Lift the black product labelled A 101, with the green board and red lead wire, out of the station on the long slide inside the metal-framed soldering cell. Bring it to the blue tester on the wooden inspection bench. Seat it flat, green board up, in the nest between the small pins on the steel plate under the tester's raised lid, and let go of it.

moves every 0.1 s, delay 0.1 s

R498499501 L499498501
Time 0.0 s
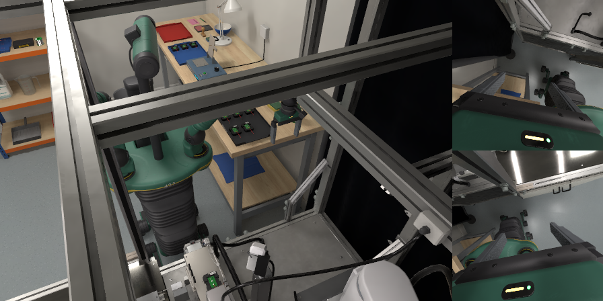C543 R377739467500600500409500459110e364700538 L561752537500600500409500459110e493712561

B503496497
B509486489
R497500498 L496498498 B517473480
B524462473
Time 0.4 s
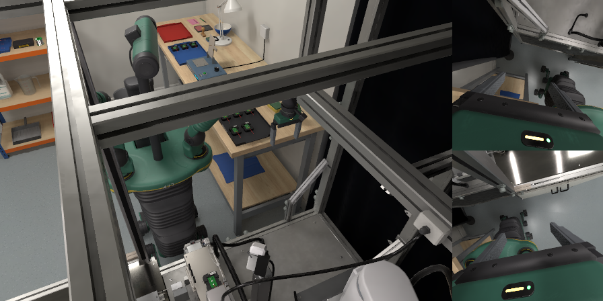C543 R372738463499600499408499462110e359700533 L558752527499600499408499462110e488712552

B528455469
B528454468
B525459470
B520469476
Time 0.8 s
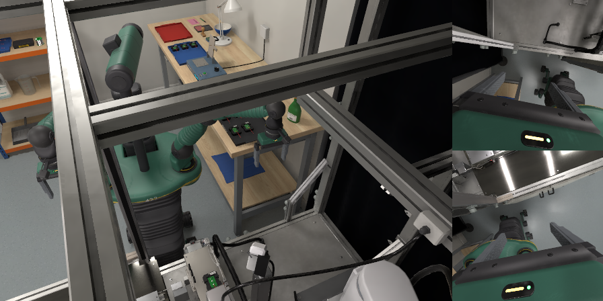C543 R345740445500600501404501471110e343700519 L536751492500600501404501471110e472712526

B513482485
L508502506
hold
hold
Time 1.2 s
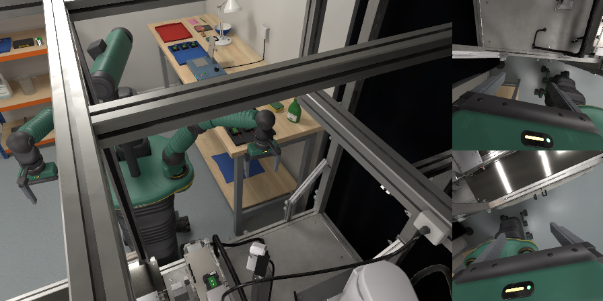C543 R340739443500600500404500473110e339700516 L532751484500600500404500473110e470713519

hold
hold
hold
hold
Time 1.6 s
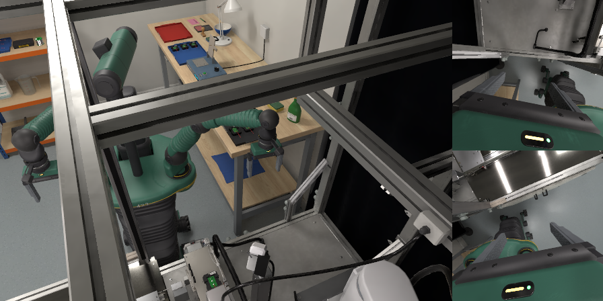C543 R341739443500600500404500473110e339700516 L533752484500600500404500473110e469713519

hold
hold
hold
L489501490499499500460
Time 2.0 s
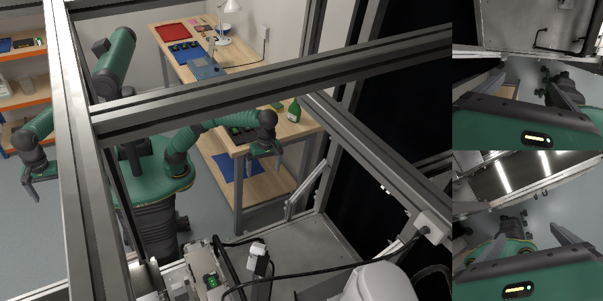C543 R341739443500600500404500473110e339700516 L533752485500600500404500473110e469713519

L477502478498498499460
L467503468497498498461
L462504463496498498500
L460506460496497499500
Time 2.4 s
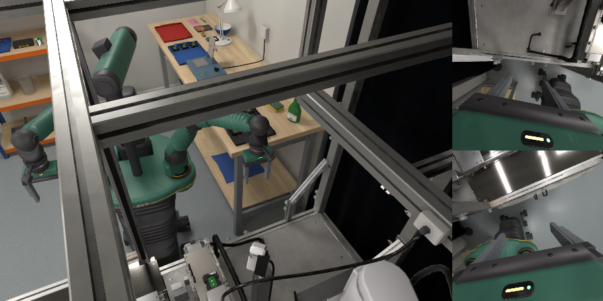C543 R341739443500600500404500473110e339700516 L522754472502600497405501470064e460708519

L460506459496497499500
L461507458496497499500
L462507458496497499500
L462507458496497499500
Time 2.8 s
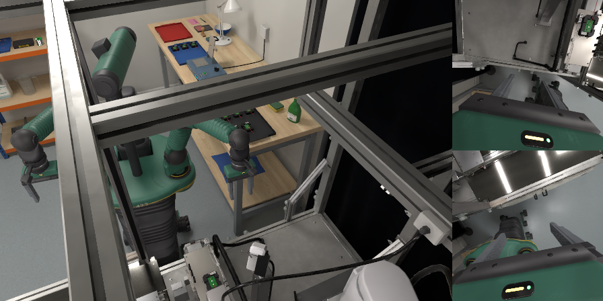C543 R341739443500600500404500473110e339700516 L506758454504600492406501466064e453707518

L463507458496498499500
L464507457496498499500
L466508456495497499500
L467509454495497499500
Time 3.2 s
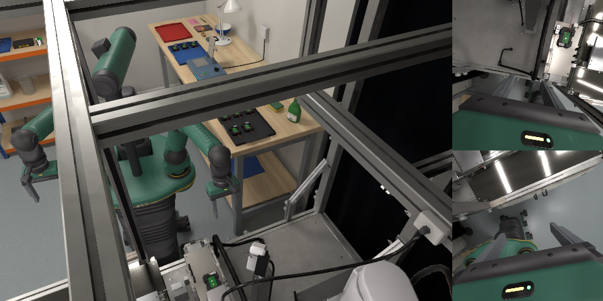C543 R341739443500600500404500473110e339700516 L491761435506599487408501462064e450708512

L469509453496498499500
L475511452496498499500
L482514450496498499500
L489520450
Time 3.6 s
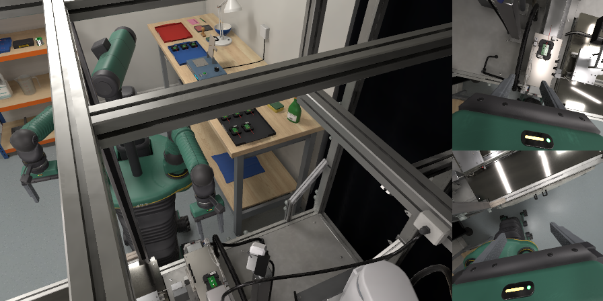C543 R340739443500600500404500473110e339700516 L481767415508598483409500459064e450715499

L495527453498499500500
L500534461
L503536469
L504531479
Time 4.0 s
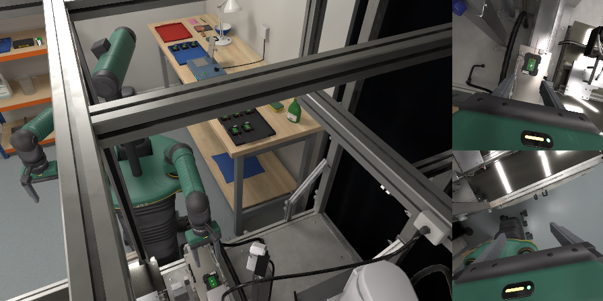C543 R341739443500600500404500473110e339700516 L480780397508598482409500458064e452729483

L504524488
L503512495
hold
L501499501
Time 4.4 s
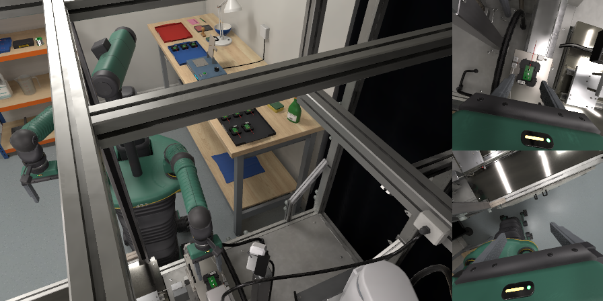C543 R341739443500600500404500473110e339700516 L481787394508598481409500458064e453733481

hold
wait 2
L499498502
L499497502
L499497502
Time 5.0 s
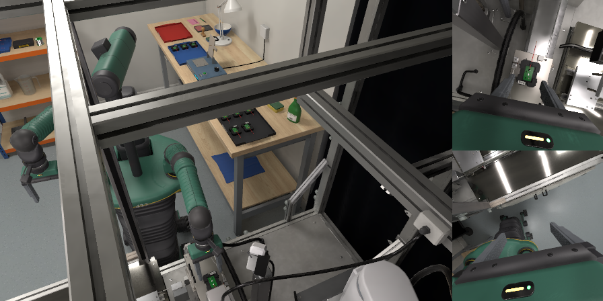C543 R341739443500600500404500473110e339700516 L481787394509598481409500458064e453733481

hold
hold
L501503500500502500496
L501508498500503500500
